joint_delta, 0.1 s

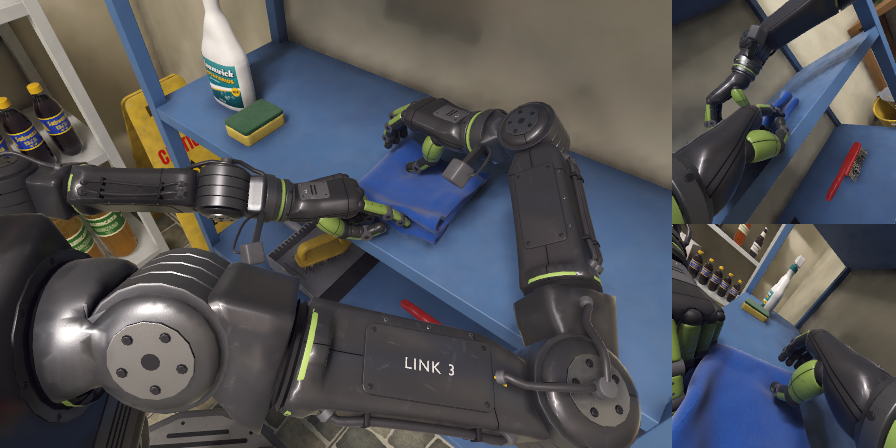R joints -34 69 46 96 126 -58 -57, 414 -461 491, 37 30 -88, 69 53 48, 35, tips 15 22 124, 21 72 126, 4 72 125, -13 72 121, -28 74 109. L joints 70 -20 -92 78 41 -29 34, 296 -392 433, 6 -49 -87, -11 86 -49, 0, tips 33 -78 95, 29 -110 121, 5 -40 64, -10 -38 58, -22 -37 55. Torso joints 243. Camera -131 -346 938, 67 0 -74, -6 -100 -5

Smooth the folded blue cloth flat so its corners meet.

R502503497496502500498501t500500500i500500500m500500500l500500500 L501498497497503499498500t500501501i500504502m500500501r500500500l499500500
